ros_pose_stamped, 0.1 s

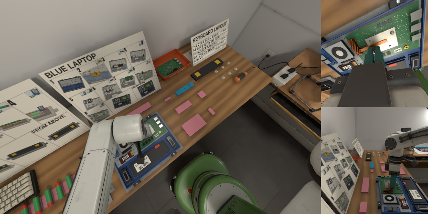R 585 197 43, 0 0 -100, -21 -98 0, 8. Base. Head -35 68. Camera 489 162 569, 31 -22 -93, -57 -82 0
pose: {position: {x: 0.5847, y: 0.1970, z: 0.0427}, orientation: {x: 0.994, y: -0.107, z: 0.001, w: 0.001}}
gripper: {position: 0.0077}
base: {forward: 0.0000, left: 0.0000, turn_left: 0.000}
head: {pan: -0.610, tilt: 1.185}

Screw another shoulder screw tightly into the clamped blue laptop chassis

pose: {position: {x: 0.5849, y: 0.1972, z: 0.0421}, orientation: {x: 0.936, y: -0.353, z: 0.000, w: 0.001}}
gripper: {position: 0.0003}
base: {forward: -0.0001, left: -0.0001, turn_left: 0.000}
